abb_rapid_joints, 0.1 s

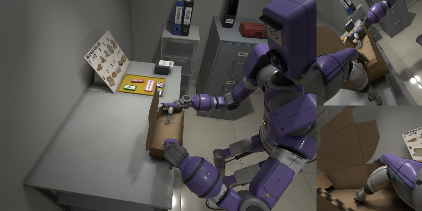R joints 31 12 -7 88 104 -31 -44, 557 -69 30, 38 84 -39, 82 -11 56, 82, tips 28 2 125, 21 99 125, 4 100 125, -13 100 122. L joints 60 45 -32 100 83 -80 -56, 475 173 49, 8 0 -100, -7 100 -1, 96, tips 15 12 123, 21 -106 124, 4 -107 125, -13 -105 122. Torso joints 422. Base. Camera 519 595 805, 6 -70 -71, -99 -12 4
T_ROB_R: MoveAbsJ [31.1,12.1,-7.0,87.7,104.2,-30.9,-43.7], vmax, fine, tool0;
T_ROB_R: g_MoveTo 82.4;
T_ROB_R: Set_thumb [28.0,2.0,124.7];
T_ROB_R: Set_index [20.6,99.0,125.4];
T_ROB_R: Set_middle [4.1,99.8,125.1];
T_ROB_R: Set_ring [-12.6,99.9,122.0];
T_ROB_L: MoveAbsJ [60.0,45.0,-31.8,100.5,83.2,-79.8,-55.7], vmax, fine, tool0;
T_ROB_L: g_MoveTo 96.0;
T_ROB_L: Set_thumb [14.9,12.4,122.9];
T_ROB_L: Set_index [21.2,-106.4,123.6];
T_ROB_L: Set_middle [3.6,-107.4,124.7];
T_ROB_L: Set_ring [-13.3,-105.0,121.9];
Set_torso [422.1];
Set_base [0.0,0.0,0.0];

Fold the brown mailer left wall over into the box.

T_ROB_R: MoveAbsJ [30.9,11.4,-6.6,86.2,104.8,-32.0,-46.1], vmax, fine, tool0;
T_ROB_R: g_MoveTo 95.8;
T_ROB_R: Set_thumb [14.1,-16.6,119.9];
T_ROB_R: Set_index [20.0,98.1,126.2];
T_ROB_R: Set_middle [4.1,100.0,125.0];
T_ROB_R: Set_ring [-12.5,100.1,121.9];
T_ROB_L: MoveAbsJ [62.2,43.0,-33.3,99.1,83.5,-81.7,-60.2], vmax, fine, tool0;
T_ROB_L: Set_thumb [15.0,12.3,123.2];
T_ROB_L: Set_index [21.2,-105.4,124.6];
T_ROB_L: Set_middle [3.6,-106.2,125.5];
T_ROB_L: Set_ring [-12.6,-103.3,122.6];
